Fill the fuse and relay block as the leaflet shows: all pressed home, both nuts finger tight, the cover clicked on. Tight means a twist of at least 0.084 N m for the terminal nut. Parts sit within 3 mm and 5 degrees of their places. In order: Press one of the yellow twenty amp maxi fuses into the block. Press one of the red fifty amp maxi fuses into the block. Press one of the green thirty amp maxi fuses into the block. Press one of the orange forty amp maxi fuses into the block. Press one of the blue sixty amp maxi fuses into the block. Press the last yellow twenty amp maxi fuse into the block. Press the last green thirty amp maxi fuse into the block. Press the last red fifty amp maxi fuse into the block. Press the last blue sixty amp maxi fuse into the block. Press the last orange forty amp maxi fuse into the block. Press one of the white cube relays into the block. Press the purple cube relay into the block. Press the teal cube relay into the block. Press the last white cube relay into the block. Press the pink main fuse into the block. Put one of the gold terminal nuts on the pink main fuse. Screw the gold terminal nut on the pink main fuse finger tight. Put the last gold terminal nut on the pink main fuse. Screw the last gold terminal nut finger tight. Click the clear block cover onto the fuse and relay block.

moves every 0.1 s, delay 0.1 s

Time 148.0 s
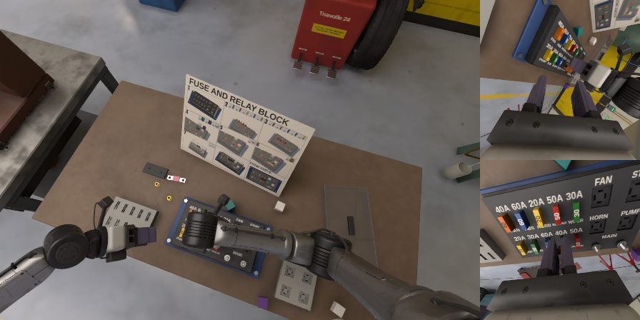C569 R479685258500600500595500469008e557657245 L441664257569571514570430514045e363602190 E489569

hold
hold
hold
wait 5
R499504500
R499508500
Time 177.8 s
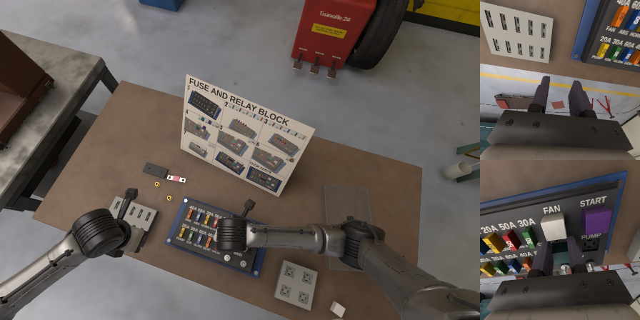C569 R497691257500600500595500468027e578655252 L430669257501600500595499468035e371618200 E489569

hold
R500499500
R500495500
R500489500
R500480500e497498507
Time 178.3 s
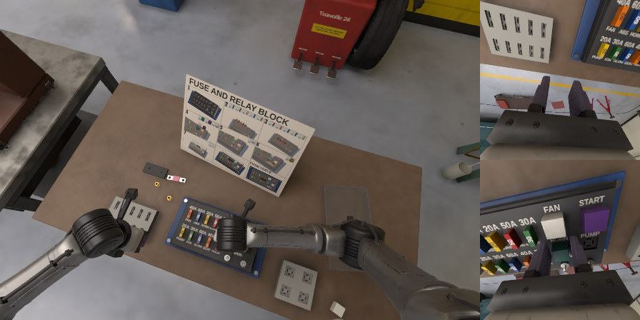C569 R497690257500600500595500468035e577654252 L430669257500600500595499468035e371618200 E489569

R500473500e496497509
R500476501
R499484500
R500493499
R500497500
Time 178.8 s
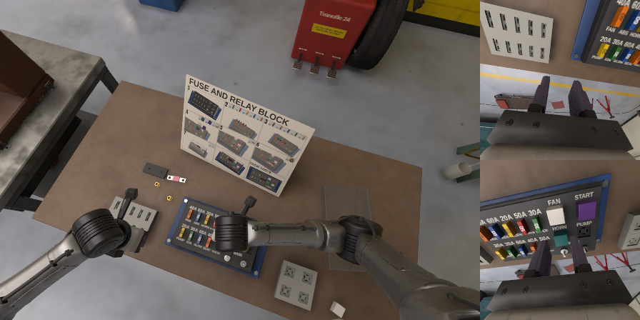C569 R496679257500600500595500468035e576654255 L430669256500600500595499468035e371618200 E489569

hold
hold
B499499500
B496494498
B490483494
B483470490
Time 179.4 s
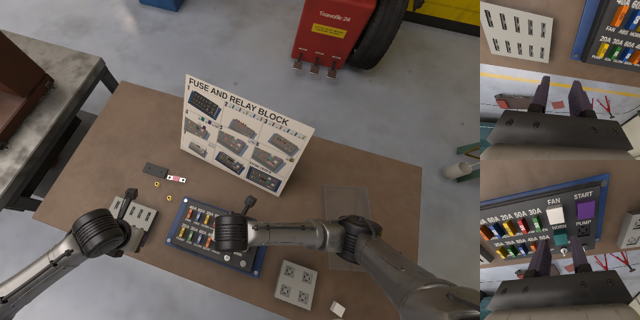C569 R497679256500600500595500468035e579654253 L431669256500600500595500468035e374618200 E489569

B476458487
B472450484
B470445483
B471444482
B473447483
